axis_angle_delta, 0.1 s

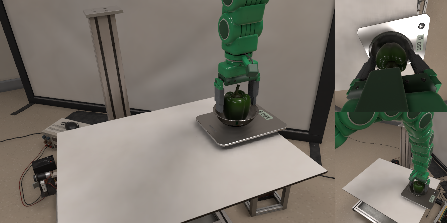R 700 -56 82, 0 0 -100, 0 -100 0, 94. Camera 93 336 465, 83 -26 -49, -33 -94 -7

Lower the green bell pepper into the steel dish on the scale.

position: 0.0 0.0 0.6; rotation: 0.62 -0.71 0.34 0.1
